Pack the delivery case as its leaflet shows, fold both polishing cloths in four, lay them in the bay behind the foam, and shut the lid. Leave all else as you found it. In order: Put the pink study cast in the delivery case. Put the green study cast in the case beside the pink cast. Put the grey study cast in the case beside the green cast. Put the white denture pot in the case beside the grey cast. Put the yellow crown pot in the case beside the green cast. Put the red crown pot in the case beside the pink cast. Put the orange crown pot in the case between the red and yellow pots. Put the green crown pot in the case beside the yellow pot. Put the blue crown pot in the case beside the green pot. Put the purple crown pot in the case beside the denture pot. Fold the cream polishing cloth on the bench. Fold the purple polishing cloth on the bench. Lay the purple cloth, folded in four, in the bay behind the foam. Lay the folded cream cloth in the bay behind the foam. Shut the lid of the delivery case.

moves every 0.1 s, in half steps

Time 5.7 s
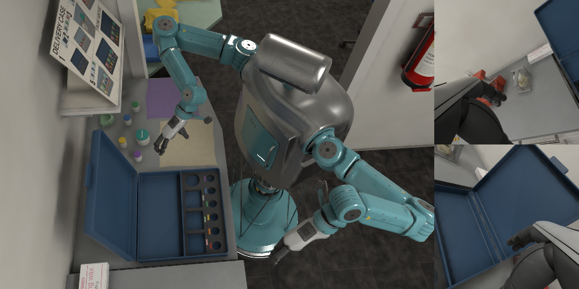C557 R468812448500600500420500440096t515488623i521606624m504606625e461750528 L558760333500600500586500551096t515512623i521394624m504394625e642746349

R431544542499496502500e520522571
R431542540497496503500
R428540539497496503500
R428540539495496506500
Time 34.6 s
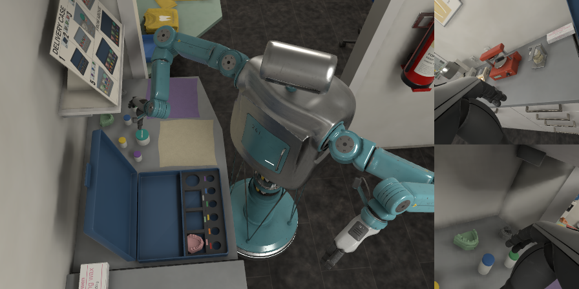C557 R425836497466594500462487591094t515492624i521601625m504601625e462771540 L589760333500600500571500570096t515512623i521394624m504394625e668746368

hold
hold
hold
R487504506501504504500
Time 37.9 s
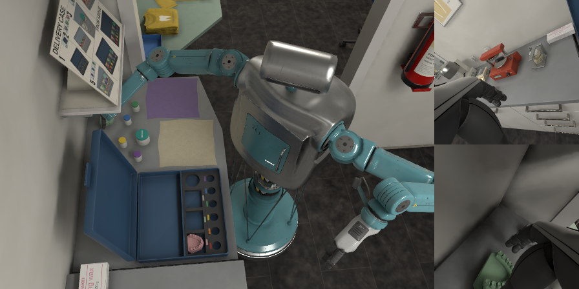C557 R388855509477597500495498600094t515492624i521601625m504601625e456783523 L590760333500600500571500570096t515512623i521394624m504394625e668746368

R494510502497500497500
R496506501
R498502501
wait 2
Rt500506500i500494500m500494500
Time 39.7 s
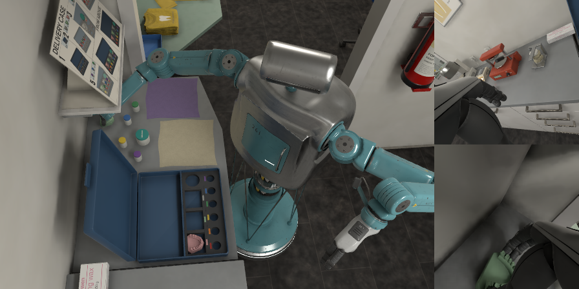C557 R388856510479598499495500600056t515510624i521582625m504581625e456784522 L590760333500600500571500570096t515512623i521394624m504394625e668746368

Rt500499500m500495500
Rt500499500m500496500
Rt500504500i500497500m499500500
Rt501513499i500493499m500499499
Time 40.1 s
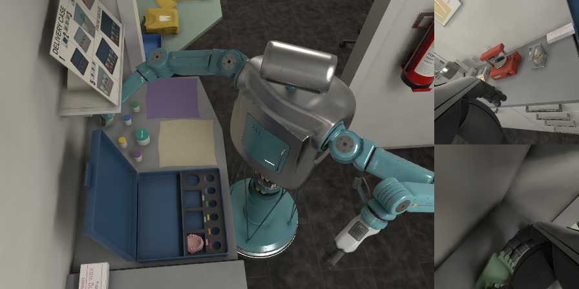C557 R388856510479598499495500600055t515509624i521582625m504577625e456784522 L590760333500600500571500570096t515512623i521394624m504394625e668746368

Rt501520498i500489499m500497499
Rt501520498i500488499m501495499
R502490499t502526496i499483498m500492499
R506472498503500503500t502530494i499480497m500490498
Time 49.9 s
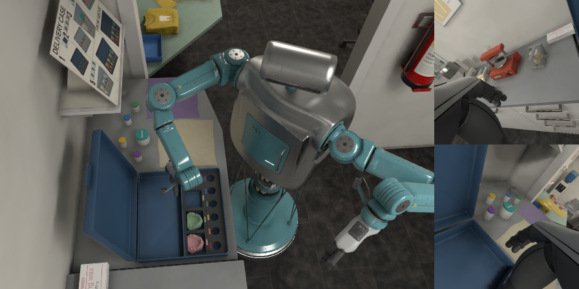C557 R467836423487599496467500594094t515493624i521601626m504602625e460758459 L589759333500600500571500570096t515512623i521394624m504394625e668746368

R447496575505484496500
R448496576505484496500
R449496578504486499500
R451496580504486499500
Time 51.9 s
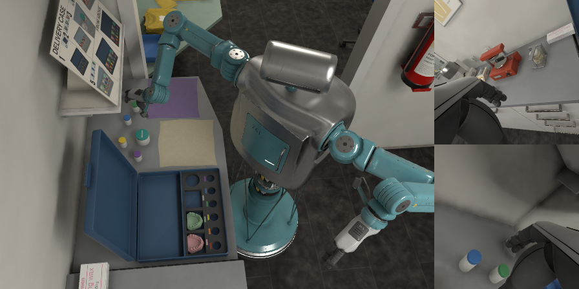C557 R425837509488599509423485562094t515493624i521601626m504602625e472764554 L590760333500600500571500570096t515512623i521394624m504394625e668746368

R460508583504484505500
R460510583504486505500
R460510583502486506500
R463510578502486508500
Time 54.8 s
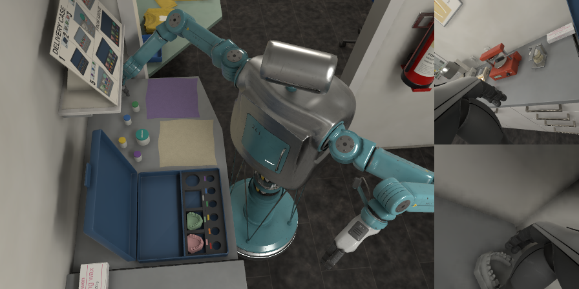C557 R397856549500600500414500550086t515496625i521597626m504598625e473763555 L590760333500600500571500570096t515512623i521394624m504394625e668746368

Rt500504500i501497500m500495500
Rt500504500i501496500m500495500
Rt500504500m500495500
Rt500503500i500496500m500495500
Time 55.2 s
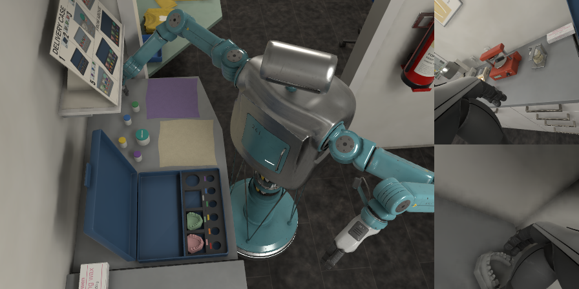C557 R397856549500600500414500550078t515500625i521593626m504593625e473763555 L590760333500600500571500570096t515512623i521394624m504394625e668746368

Rt500503500i500496500m500495500
Rt500503500i500496500m500495500
Rt500503500i500496500m500495500
Rt500503500i500496500m500495500
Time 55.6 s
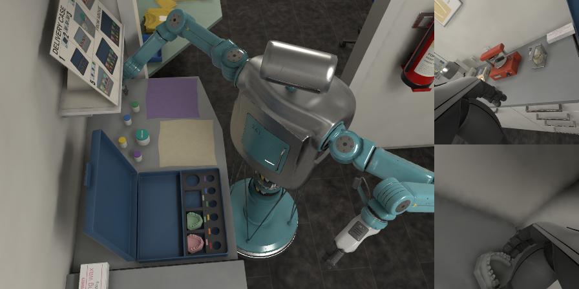C557 R397856549500600500414500550068t515504625i521588626m504586625e473763555 L590760333500600500571500570096t515512623i521394624m504394625e668746368

Rt500503500i500496500m500495500
Rt500503500i500496500m500495500
Rt500503500i500496500m500495500
Rt500503500i500496500m500495500
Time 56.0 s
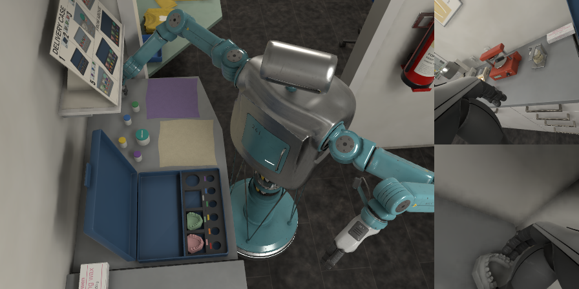C557 R397856549500600500414500550059t515507625i521583626m504581625e473763555 L590760333500600500571500570096t515512623i521394624m504394625e668746368

Rt500504500i500495500m499500500
Rt500499500i500495500m500501500
Ri500495500
Ri500494500
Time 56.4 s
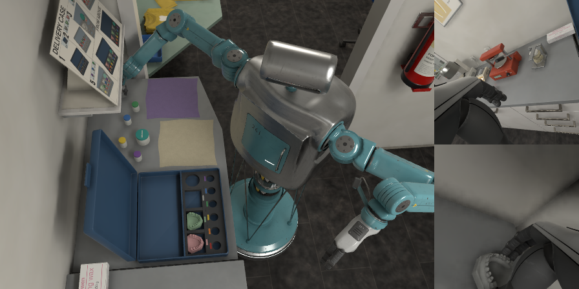C557 R397856549500600500414500550057t515507625i521577626m504581626e473763555 L590760333500600500571500570096t515512623i521394624m504394625e668746368

Rt500501500i500499500m500499500
Rt500510500i500495499m500497499
Rt501520499i499490498m500494499
Rt502528496i499484496m500491498
Ri499484496
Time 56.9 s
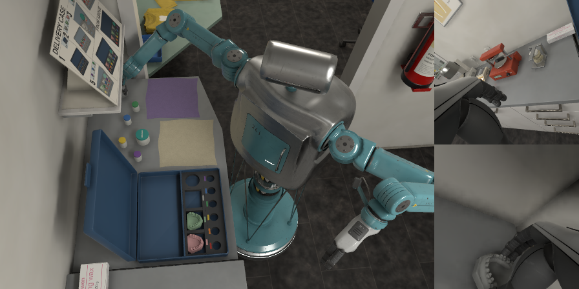C557 R397856549500600500414500550052t515510625i521575625m504579625e473763555 L590760333500600500571500570096t515512623i521394624m504394625e668746368

Rt502527495i499481496m500489498
hold
hold
R500500500
R502490499501500504500
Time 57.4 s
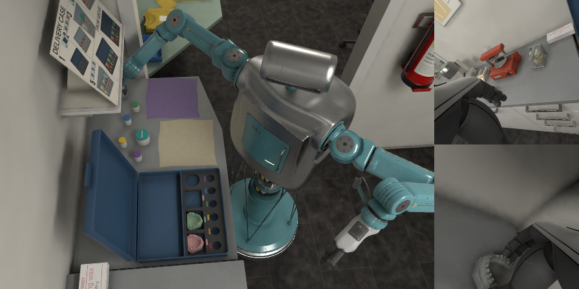C557 R397856549500600500414500550051t515510624i521574625m504578625e473763555 L590760333500600500571500570096t515512623i521394624m504394625e668746368

R504470499504500507500
R512452486508498512500
R526444467510494518500
R536446447510490520500
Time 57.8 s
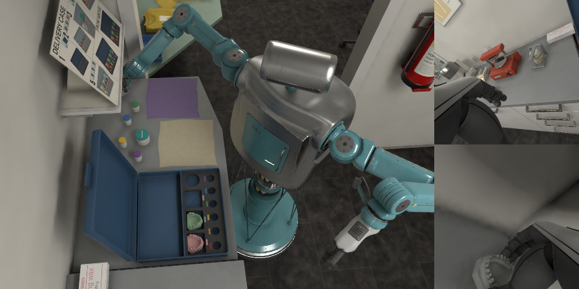C557 R401846545489599506413488548051t515510624i521574625m504578625e479761560 L590759333500600500571500570096t515512623i521394624m504394625e668746368

R540456433509488516500
R540472425505486509500
R538486419501484502500e500504500
R535494416499482498500e492506494
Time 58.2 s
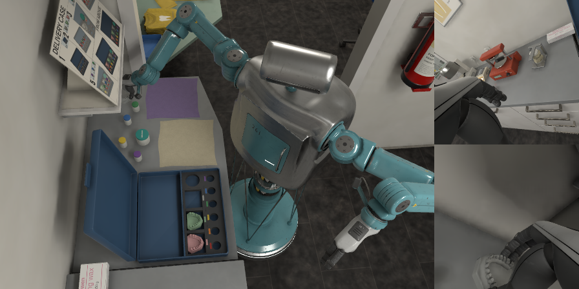C557 R408841531482598508410481539051t515510624i521574625m504578625e483761563 L590760333500600500571500570096t515512623i521394624m504394625e668746368

R531498415499478496500e484504490
R529498416498478494500e481502487
R527498417498476492500
R526498415498476492500t501528496i500482496m500491498
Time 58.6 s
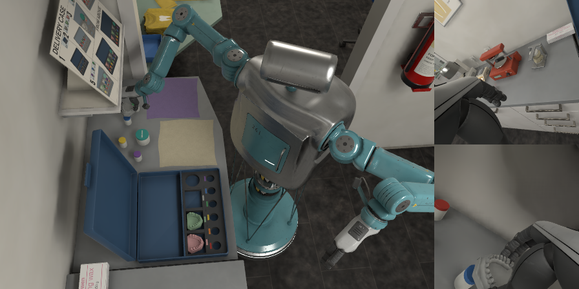C557 R415840511485599504404485522051t515510624i521574625m504578625e479761560 L590760333500600500571500570096t515512623i521394624m504394625e668746368

R528498414498474492500
R529496416498474492500
R531496417498472494500
R535496416500470494500
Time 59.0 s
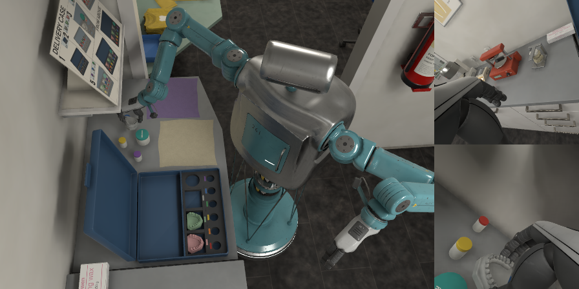C557 R421840492490599500401489502051t515510624i521574625m504578625e473762555 L590760333500600500571500570096t515512623i521394624m504394625e668746368

R536498418500470494500
R536498420500470494500
R539498421500468494500
R539498421503466495500
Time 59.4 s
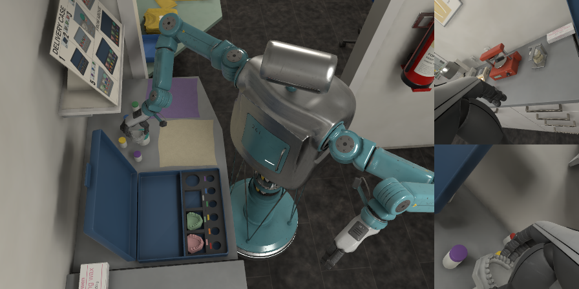C557 R429839475494600499402494479051t515510624i521574625m504578625e467763548 L590760333500600500571500570096t515512623i521394624m504394625e668746368

R541498421503464495500
R543500422500464494500
R542500425500464494500e472502456
R541498427501464496500e471496454
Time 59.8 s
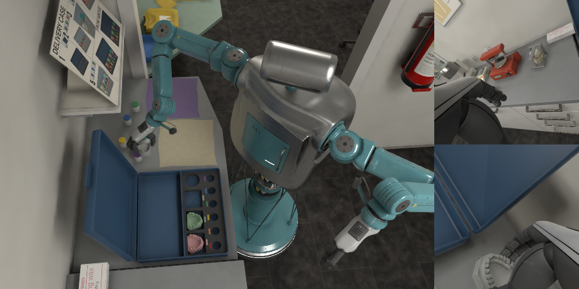C557 R438839459498600500411498454051t515510624i521574625m504578625e460764540 L590759333500600500571500570096t515512623i521394624m504394625e668746368

R542496431501464498500
R545498436501464498500
R548500437499464498500
R548500439499464498500
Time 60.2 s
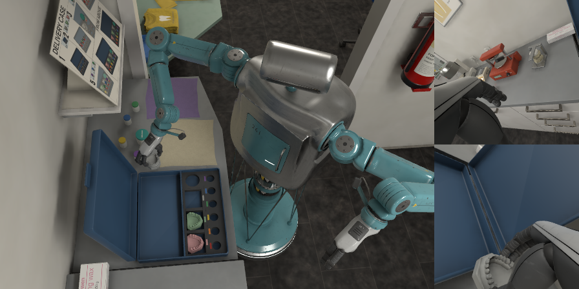C557 R448839445499600500426500432051t515510624i521574625m504578625e455764530 L590759333500600500571500570096t515512623i521394624m504394625e668746368

R549500441499464498500
R549500441500464500500
R550500443500464500500
R550502445500464500500
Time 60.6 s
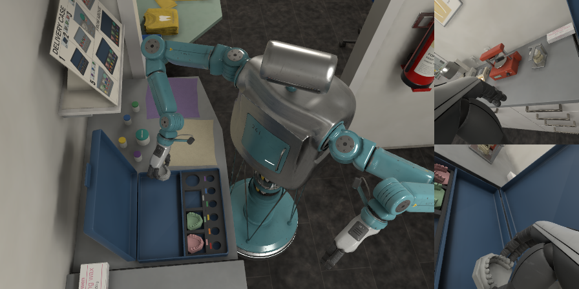C557 R458839432499600501447500415051t515510624i521574625m504578625e452765520 L590760333500600500571500570096t515512623i521394624m504394625e668746368

R553502446498464499500e488498447
R554504450498464499500
R551504455500464500500
R550504458500464500500
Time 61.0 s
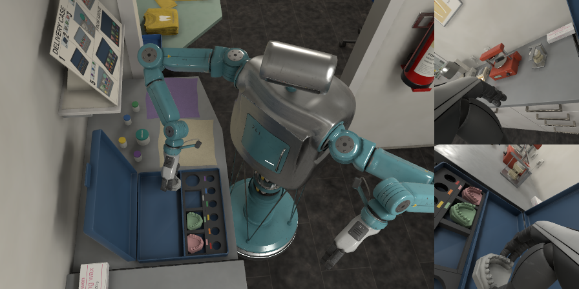C557 R469840422499600500471500404051t515510624i521574625m504578625e449765509 L590760333500600500571500570096t515512623i521394624m504394625e668747368

R549506462500464500500
R549506468500464500500
R548506473500464500500
R546510478499464498500
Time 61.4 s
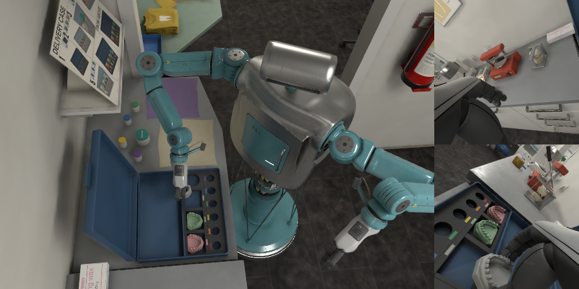C557 R479842415499600500497500400051t515510624i521574625m504578625e448765500 L590760333500600500571500570096t515512623i521394624m504394625e668747368

R545518482499464498500
R540520486500470500500e503496461
R529516491500478500500e503496470
R518510497500486500500e501496483
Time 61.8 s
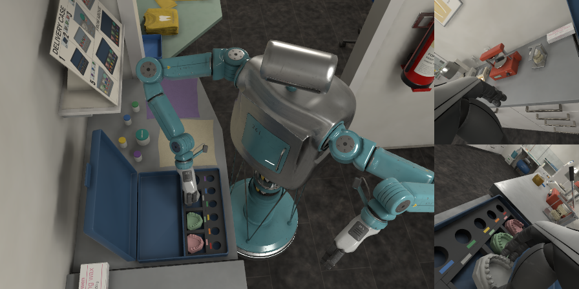C557 R487846413500600500517500402051t515510624i521574625m504578625e449764492 L590760333500600500571500570096t515512623i521394624m504394625e668746368

hold
R502500499500498500500
hold
R500500500
R500502500
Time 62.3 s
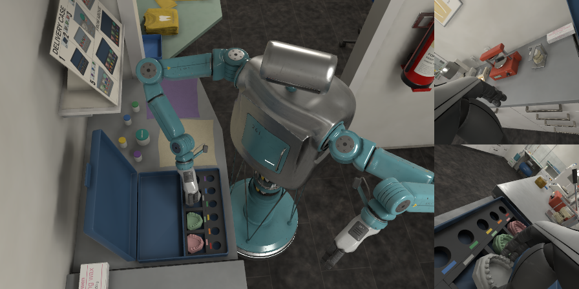C557 R487846412500600500519500402051t515510624i521574625m504578625e449764491 L590760333500600500571500570096t515512623i521394624m504394625e668746368

R499506498
R501510498
R501510498
R500510500
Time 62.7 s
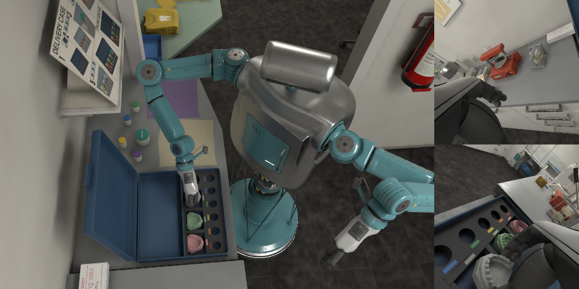C557 R487848412500600500519500402051t515510624i521574625m504578625e449765490 L590760333500600500571500570096t515512623i521394624m504394625e668746368

R498510501
R498512501
R500512500
R502510499
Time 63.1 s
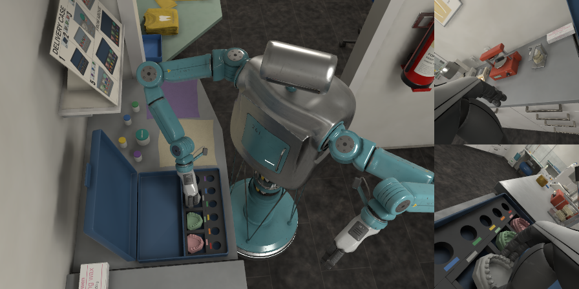C557 R487850412500600500519500402051t515510624i521574625m504578625e449767490 L589760333500600500571500570096t515512623i521394624m504394625e668746368

R500510500
R500512500
R500512500
R500510500
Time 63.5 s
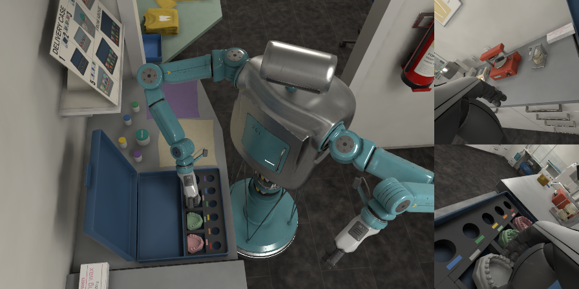C557 R487853412500600500519500402051t515510624i521574625m504578625e450769490 L590760333500600500571500570096t515512623i521394624m504394625e668746368

R500510500
R500510500
hold
R500498500
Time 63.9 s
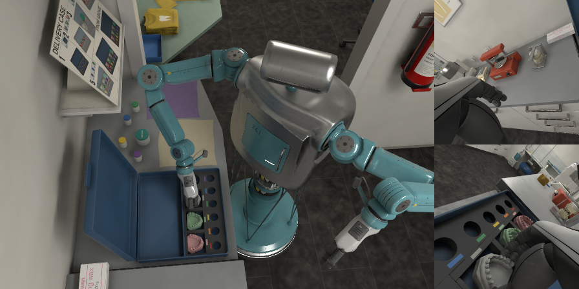C557 R487854412500600500519500402051t514510624i521574625m504578625e450770490 L590759333500600500571500570096t515512623i521394624m504394625e668746368

hold
R500500500
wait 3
Rt501517498i500490498m500494499
Rt500503500i500498500m500499500
Rt500499500i500501500m500501500
Rt500499500i500502500m500502500
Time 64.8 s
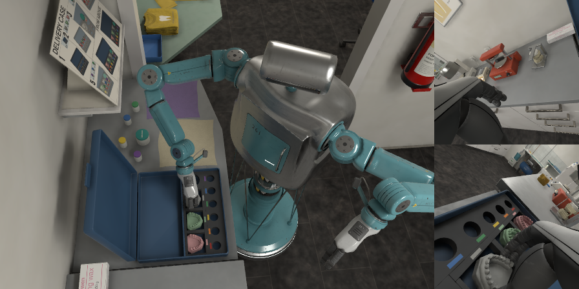C557 R487854412500600500519500402055t514507624i521575626m504579625e450770490 L590760333500600500571500570096t515512623i521394624m504394625e668746368

Rt500499500i500502500m500502500
Rt500498500i500502500m500503500
R500498500t500495500i500509500m500506500
Rt500497500i500510500
Rt501500500i500507500
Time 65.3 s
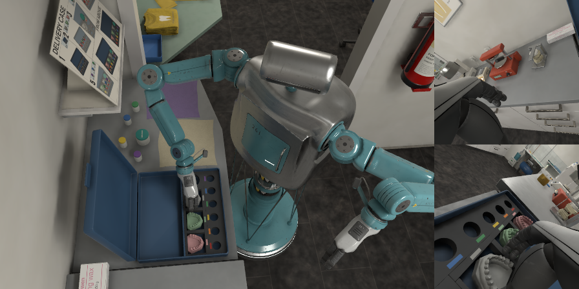C557 R487854412500600500519500402066t514504624i521585626m504585625e450770490 L590760333500600500571500570096t515512623i521394624m504394625e668746368

R500498500t501503500
R500486500
R499472502
R493456504500506500500t500501500
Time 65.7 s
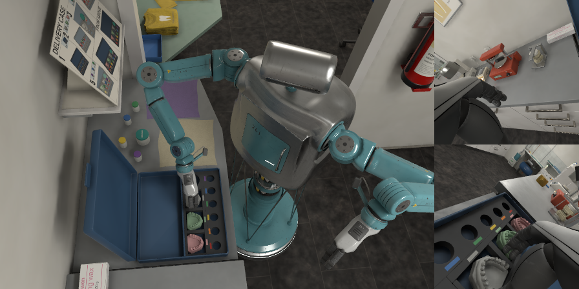C557 R487850412500600500518500402064t515506624i521586626m504586625e449768490 L590760333500600500571500570096t515512623i521394624m504394625e668746368

R487448506499512498500t500501500
R479454506499522498500
R473466508500528500500
R478480509500524500500
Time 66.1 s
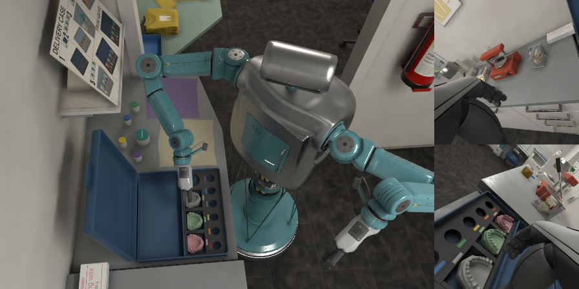C557 R482841414500600499502499400064t515507624i521586626m504586625e449764496 L590760333500600500571500570096t515512623i521394624m504394625e668746368

R483490507500516500500
R490496503500510500500
hold
R500500500
hold
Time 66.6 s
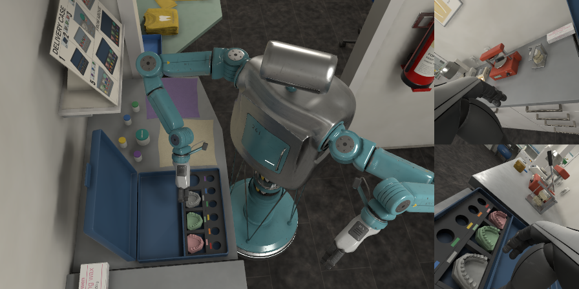C557 R481840415500600499496499400064t515507624i521586626m504586625e448764498 L590760333500600500571500570096t515512623i521394624m504394625e668746368

R499500502t500497500i500503500m500504500
R488500514500502500500t500494500i500506500m500507500
R474498531500506500500t500495500i500506500m500506500
R461498550500512500500
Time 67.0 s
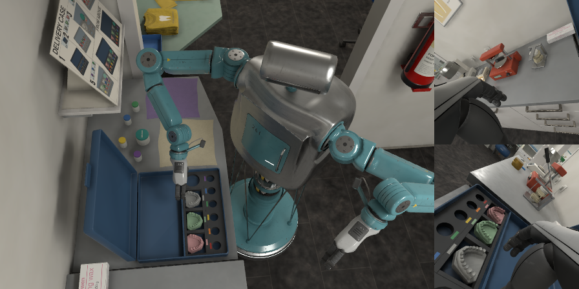C557 R477840419500600499493499400075t515502624i521592626m504592625e449764503 L590760333500600500571500570096t515512623i521394624m504394625e668746368

R450498563500516500500
R446498569502516499500
R444498569502516501500
R446498569501518502500e522488579
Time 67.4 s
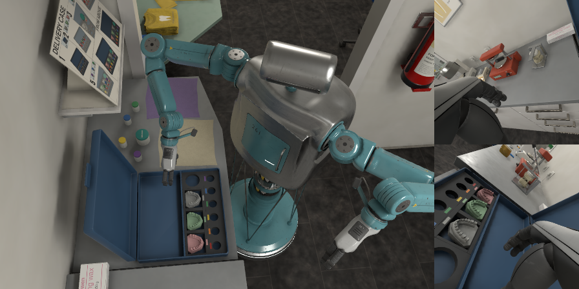C557 R466839434500600500481500402076t515502624i521592626m504592625e451763520 L589760333500600500571500570096t515512623i521394624m504394625e668746368

R446498569500518500500
R448500570500516500500
R449502572502516499500
R449500572502518499500
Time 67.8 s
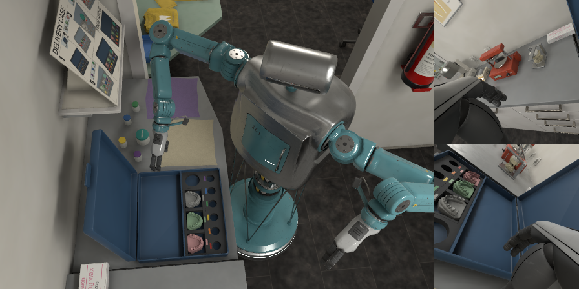C557 R456839447500600500471500404076t515502624i521592626m504592625e458762537 L590760333500600500571500570096t515512623i521394624m504394625e668746368

R449500572500518500500
R449504574500518500500
R451508573501518502500
R452510575502518501500
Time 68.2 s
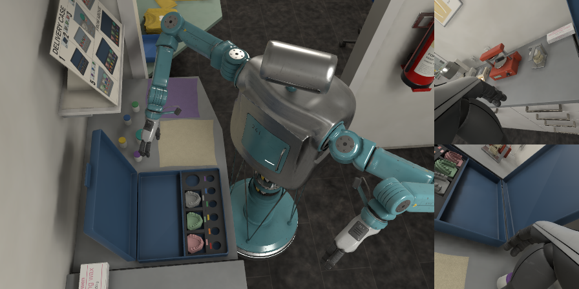C557 R446840463500600500458500409076t515502624i521592626m504592625e468763550 L590759333500600500571500570096t515512623i521394624m504394625e668746368

R454512575502518499500
R456514574500518500500
R457516572500518500500
R466512559500514500500
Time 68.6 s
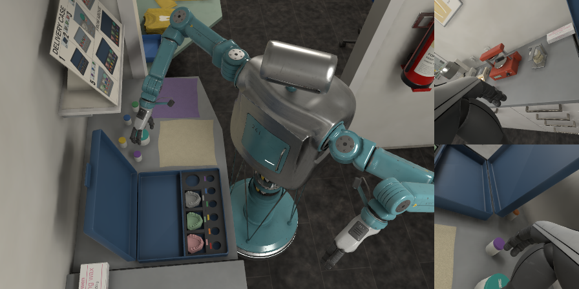C557 R435843480500600500445500416076t515502624i521592626m504592625e476763558 L590759333500600500571500570096t515512623i521394624m504394625e668746368

R477508542500510500500e512492513
R490504522
hold
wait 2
R496504499
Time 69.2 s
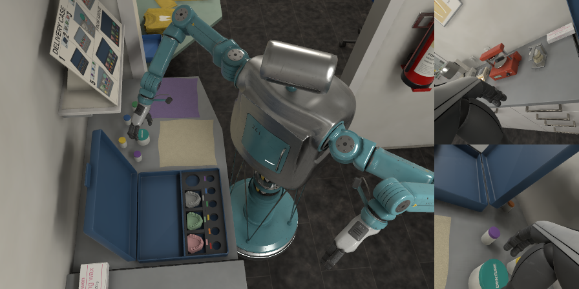C557 R433844484500600500443500418076t515502624i521592626m504592625e478762560 L590760333500600500571500570096t515512623i521394624m504394625e668746368

R494512500
R494518500
R494522500
R496526501
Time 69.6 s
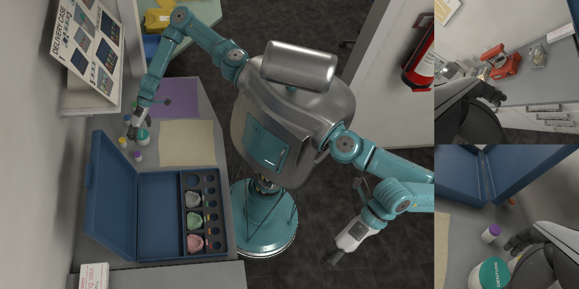C557 R432847484500600500443500418076t515502624i521592626m504592625e476762558 L590760333500600500571500570096t515512623i521394624m504394625e668746368

R500526500
R500520500
R500514500
hold
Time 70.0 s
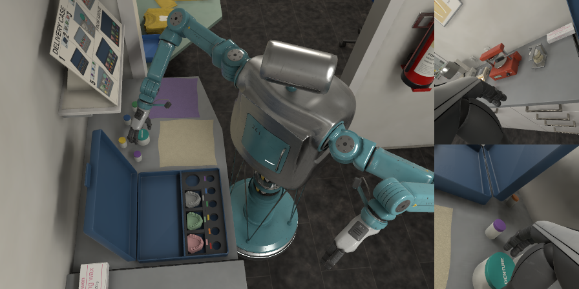C557 R432852484500600500443500418076t515502624i521592626m504592625e474763556 L590760333500600500571500570096t515512623i521394624m504394625e668746368

R500502500
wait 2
Rt500503500i500499500m500497500
Rt500505500i500496500m500495500
Rt500505500m500495500
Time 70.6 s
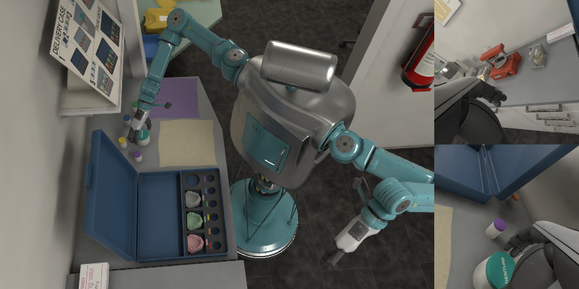C557 R432852484500600500443500418073t515503624i521592626m504591625e474763556 L590760333500600500571500570096t515512623i521394624m504394625e668746368

Rt500505500i500496500m500495500
Rt500504500i500496500m500495500
Rt500504500i500496500m500495500
Rt500504500i500496500m500495500
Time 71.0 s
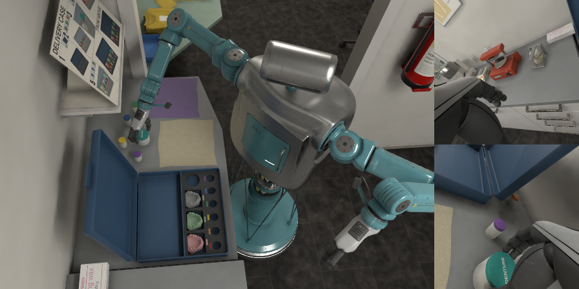C557 R432852484500600500443500418061t515509624i521586626m504584625e474763556 L590760333500600500571500570096t515512623i521394624m504394625e668746368

Rt500504500i500496500m500495500
Rt500504500i500496500m500495500
Rt500504500i500495500m500495500
Rt500499500i500495500m500499500
Ri500495500
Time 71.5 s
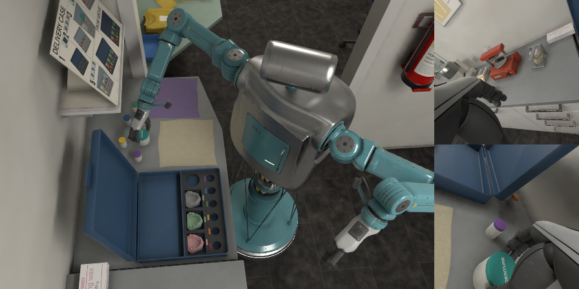C557 R432852484500600500443500418052t516512625i521580626m504579626e474763556 L590760333500600500571500570096t515512623i521394624m504394625e668746368

Rt500501500i500499500m500499500
Rt500512499i500495499m500496499
Rt501523497i499489498m500493498
R500498500t502528495i499484497m500490498
R501482498i499484497
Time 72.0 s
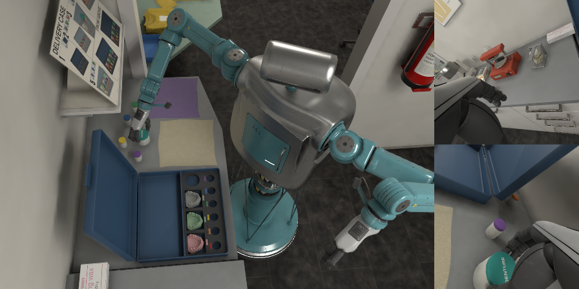C557 R432852484500600500443500418049t515514624i521578625m504578625e474763556 L590760333500600500571500570096t515512623i521394624m504394625e668746368

R505464494t502527494i499482496m501489497
R515450481501498502500
R527446465501496502500
R537458451502492499500
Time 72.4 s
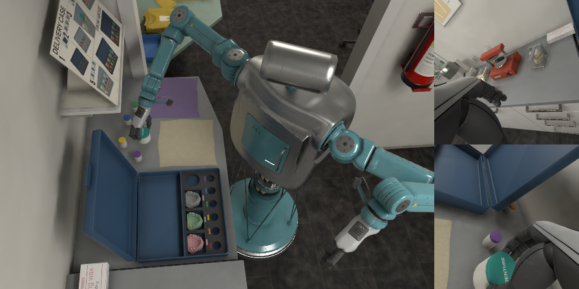C557 R435843480499600500444500417048t516514624i521577625m504577625e477762558 L590759333500600500571500570096t515512623i521394624m504394625e668746368

R545474440502490499500
R547488435500488500500
R547494434498484501500
R549498433499480498500
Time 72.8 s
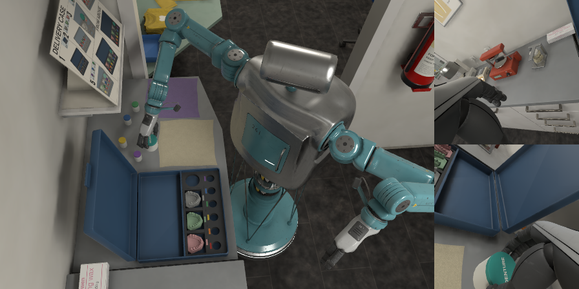C557 R444839467499600501452500412048t516514624i521577625m504577625e471762553 L590760333500600500571500570096t515512623i521394624m504394625e668746368

R549498433499480498500
R551498434500478500500
R552498438500478500500
R555498439500476500500
